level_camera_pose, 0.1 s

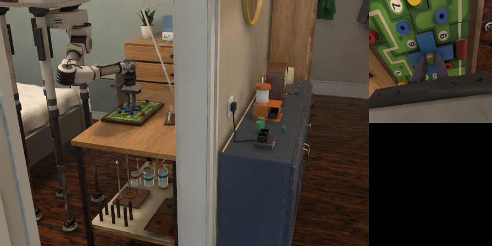R -310 791 2188, 0 100 0, -94 0 33, 20. Base. Camera 820, -1 38 92, 100 1 0
R423698797500600500406500533020 B500500500

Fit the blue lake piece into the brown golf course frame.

R422698797500600500406500533000
